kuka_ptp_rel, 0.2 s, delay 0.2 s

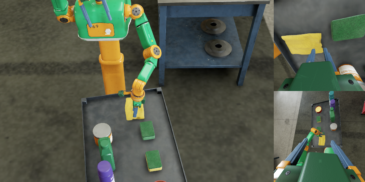R joints 162 4 -103 56 -35 94 -120, 318 37 1412, 40 30 -87, 6 -95 -31, 80. L joints 42 25 -45 63 53 -87 117, 396 165 883, -7 -14 -99, 99 7 -8, 28. Torso joints 924. Camera 1494 255 2271, -67 -4 -74, -2 100 -4

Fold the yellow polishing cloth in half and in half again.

R: PTP_REL {A1 -0.08, A2 -0.02, A3 -0.03, A4 -0.08, A5 -0.03, A6 0.00, A7 -0.07}
L: PTP_REL {A1 -0.41, A2 -1.66, A3 -0.41, A4 -4.51, A5 -0.78, A6 3.12, A7 -2.13}
